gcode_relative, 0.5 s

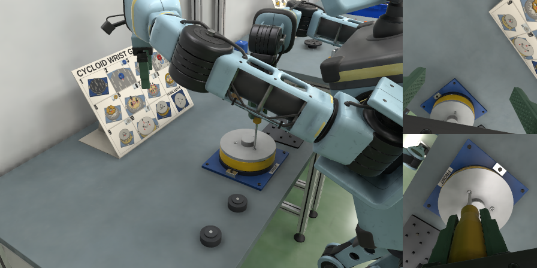R 357 38 192, 1 0 -100, 64 77 0, 27. L 618 188 302, 0 0 -100, 60 -80 0, 110. Base. Camera 12 855 688, 46 -70 -54, -84 -54 0

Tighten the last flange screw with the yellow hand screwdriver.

T1 G91 G1 X0.4 Y0.5 Z0.2 A-0.2 B0.4 C45.9 S0.3
